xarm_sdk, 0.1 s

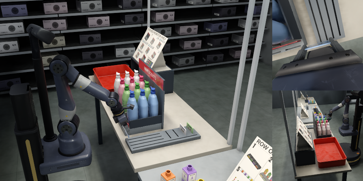R 389 -77 877, 35 -1 -94, 0 -100 1, 79. Base. Camera 19 -1450 1799, 27 86 -43, 95 -30 -1
arm.set_servo_cartesian([389.2, -77.1, 876.6, 179.3, -20.6, 0.4])
arm.set_gripper_position(610)
base.move(0.0, 0.0, 0.0)

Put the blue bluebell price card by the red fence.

arm.set_servo_cartesian([381.6, -36.1, 877.3, 178.0, -20.2, 1.2])
arm.set_gripper_position(516)
base.move(0.0, -0.1, 0.0)
